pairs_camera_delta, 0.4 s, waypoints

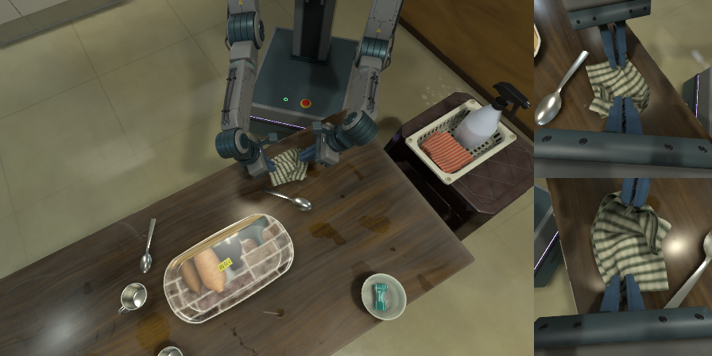R 14 -36 1020, 50 25 83, 28 86 -43, 8. L 110 -63 977, -58 29 76, 11 -90 42, 2. Camera 1418, -3 -43 -90

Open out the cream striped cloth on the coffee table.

R: position x=+0 y=-1 z=-1 rotation rx=+0.1 ry=-0.1 rz=+0.1 grip=-5 | L: position x=+0 y=+0 z=+0 rotation rx=+0.0 ry=+0.0 rz=+0.1 grip=-2
